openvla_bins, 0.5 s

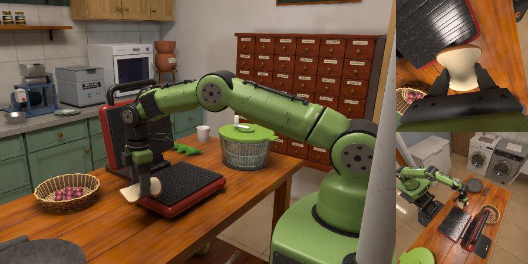R -170 162 965, 0 95 30, 53 26 -81, 60. Camera 559, 0 -95 -30

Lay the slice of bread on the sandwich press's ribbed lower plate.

177 102 203 127 89 115 150
